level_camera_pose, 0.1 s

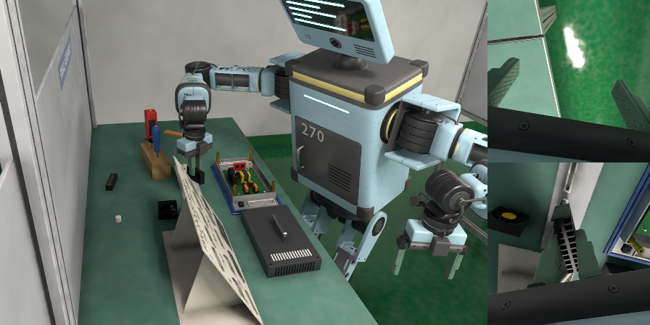R -121 663 1193, 2 100 1, 69 -2 72, 17. L 441 624 713, 0 100 -1, 100 0 -6, 110. Base. Camera 806, 3 46 89, 100 -6 0
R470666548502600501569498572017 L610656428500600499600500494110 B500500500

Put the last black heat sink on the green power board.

R471665550501600500569499572000 L611655430500600499600500495110 B461488472
